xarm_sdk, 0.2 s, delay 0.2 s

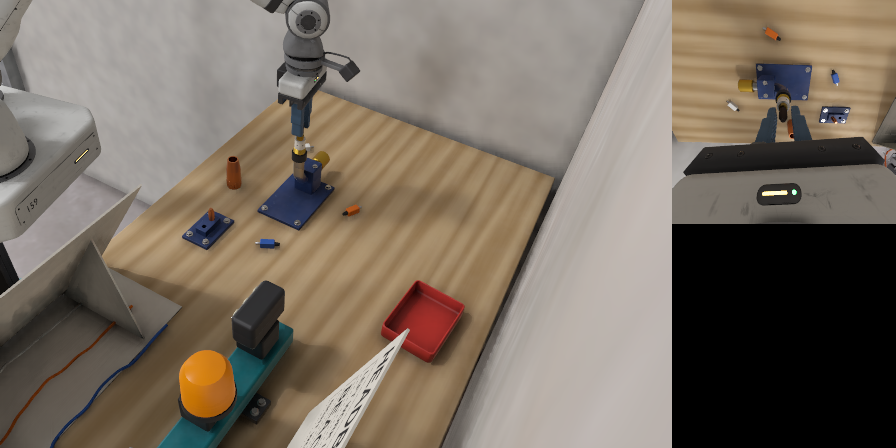R 599 212 194, 0 0 -100, -9 -100 0, 20. Base. Camera 873 -671 852, -15 70 -70, 96 28 8
arm.set_servo_cartesian([599.4, 212.2, 193.7, -180.0, 0.2, -4.9])
arm.set_gripper_position(158)
base.move(0.0, 0.0, 0.0)

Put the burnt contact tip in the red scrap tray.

arm.set_servo_cartesian([599.3, 212.8, 194.5, -180.0, 0.2, -23.5])
base.move(-0.1, 0.0, 0.0)
